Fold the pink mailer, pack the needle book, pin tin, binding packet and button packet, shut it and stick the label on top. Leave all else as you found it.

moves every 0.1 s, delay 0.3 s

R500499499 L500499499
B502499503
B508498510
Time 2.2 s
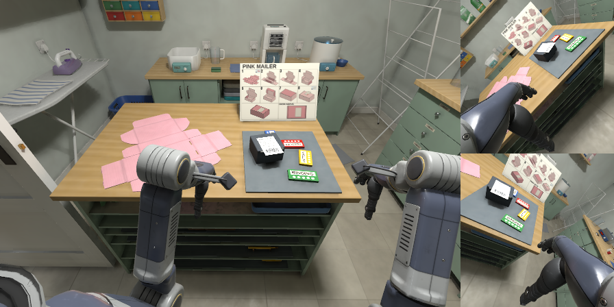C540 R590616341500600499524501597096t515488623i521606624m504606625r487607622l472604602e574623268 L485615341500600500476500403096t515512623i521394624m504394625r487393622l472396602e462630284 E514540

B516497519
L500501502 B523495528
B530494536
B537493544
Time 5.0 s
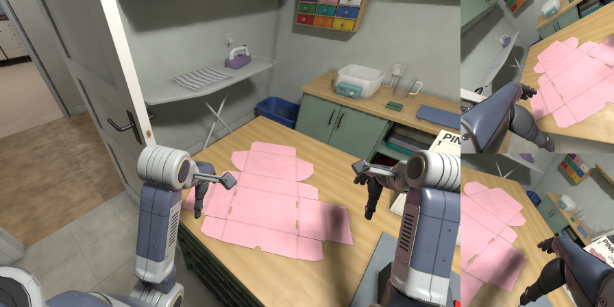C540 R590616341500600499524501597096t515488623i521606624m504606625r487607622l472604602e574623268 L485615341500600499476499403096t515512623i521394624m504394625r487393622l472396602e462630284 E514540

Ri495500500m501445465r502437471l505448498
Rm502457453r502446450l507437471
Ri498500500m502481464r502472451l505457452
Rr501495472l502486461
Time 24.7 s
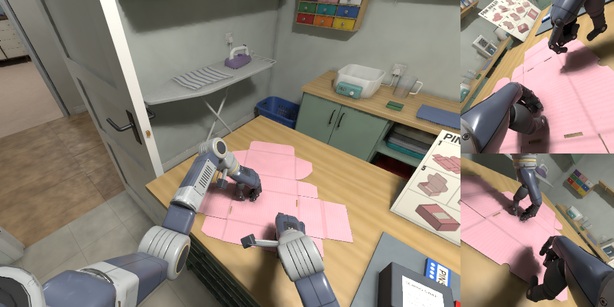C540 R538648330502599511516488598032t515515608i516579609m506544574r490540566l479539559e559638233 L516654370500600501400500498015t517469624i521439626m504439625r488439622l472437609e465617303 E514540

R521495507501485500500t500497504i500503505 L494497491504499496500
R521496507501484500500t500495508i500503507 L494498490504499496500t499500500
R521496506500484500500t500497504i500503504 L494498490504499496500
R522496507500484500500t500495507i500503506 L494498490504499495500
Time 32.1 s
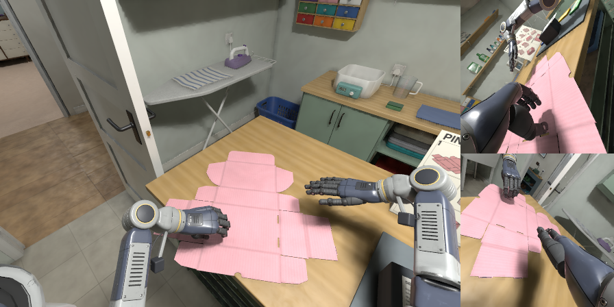C540 R582638346488599507416486553030t555604574i527643597m504653602r482645598l460623585e586619266 L493650334525593527404528494041t515481624i521426626m504426625r488425622l472423610e453638253 E514540

L508502502t500510500i500490500m500490500r500490500l500490500
L504505500t500516500i500484500m500484500r500485500l500488497
Lt500521500i500479500m500477500r500479500l500484494
Lt500519498i500484499m500481499l500487494
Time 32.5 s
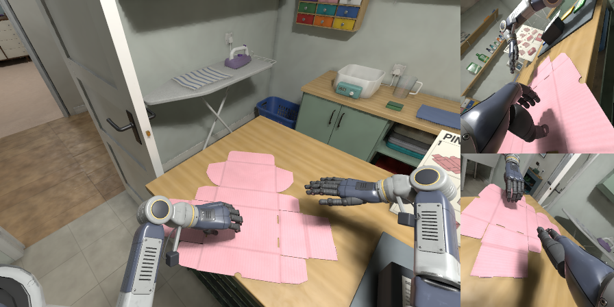C540 R582638346488599507416486553030t555604574i527643597m504653602r482645598l460623585e586619266 L499650336525593527404528494055t515488625i521418626m504418626r488418622l472414610e453638255 E514540

Lm500489499r500491499
L499500499i500496499r500494499l499494497
hold
hold
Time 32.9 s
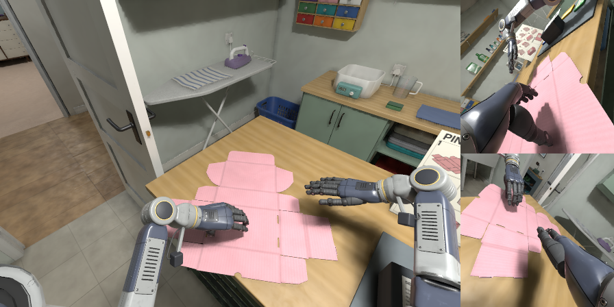C540 R582638346488599507416486553030t555604574i527643597m504653602r482645598l460623585e586619266 L500651336525593527404528494096t515509624i521397625m504396625r487398622l472399604e453638254 E514540

L499500499
L500502499
L500503499
L499502499
L499502500
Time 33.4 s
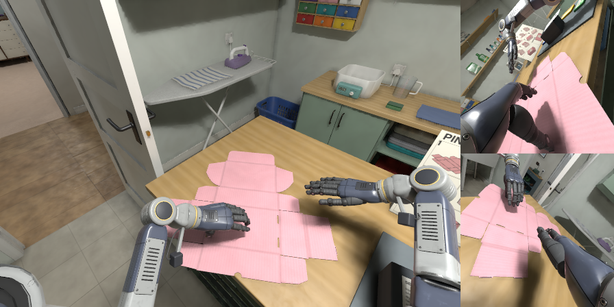C540 R582638346488599507416486553030t555604574i527643597m504653602r482645598l460623585e586619266 L499651336525593527404528494096t515512623i521395624m504394625r487393621l471396602e453638254 E514540

L499502500
L500502499
L500503499
L499499499
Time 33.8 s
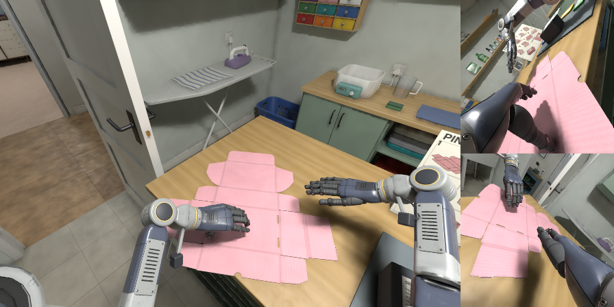C540 R582638346488599507416486553030t555604574i527643597m504653602r482645598l460623585e586619266 L499652336525593527404528494096t515512623i521394624m504394625r487393621l471396602e453638254 E514540

L499499500
hold
hold
hold
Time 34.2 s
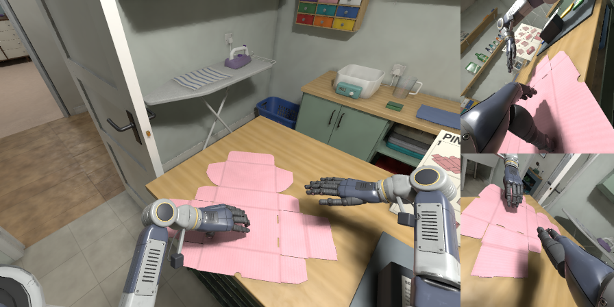C540 R582638346488599507416486553030t555604574i527643597m504653602r482645598l460623585e586619266 L499652336525593527404527494096t515512623i521394624m504394625r487393621l471396602e453638254 E514540

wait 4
L500501499
hold
L498502497
L496501495
L493501493
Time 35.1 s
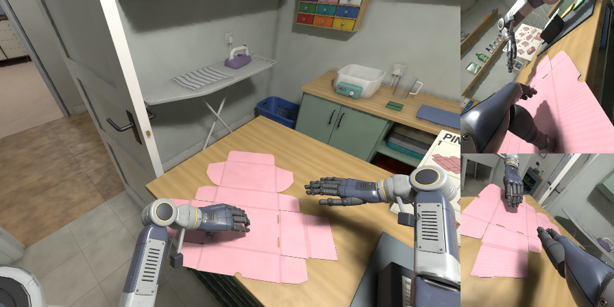C540 R582638346488599507416486553030t555604574i527643597m504653602r482645598l460623585e586619266 L500653336525593527404528494096t515513623i521394624m504394625r487393621l471396602e453638254 E514540

L491501492t503501500
L490501490
L490501489
L490501489t504501500
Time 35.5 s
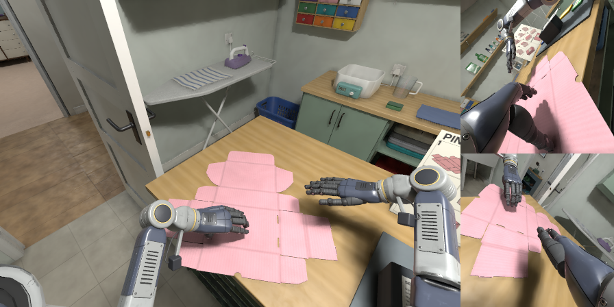C540 R582638346488599507416486553030t555604574i527643597m504653602r482645598l460623585e586619266 L498653334525593528404527494096t513511623i521394624m504394625r487393621l471396602e453638251 E514540

L490501489
L490500489t503502499
L490501489
L490502489
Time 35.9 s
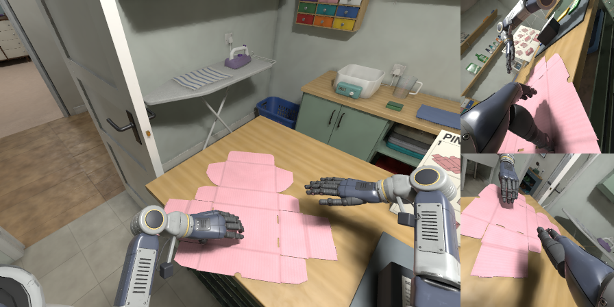C540 R582638346488599507416486553030t555604574i527643597m504653602r482645598l460623585e586619266 L494653330525593528404528494096t514511623i521394624m504394625r487393621l471396602e453638247 E514540

L491503490t504503499
L491504491
L492505491t505502499
L493505493t506501499
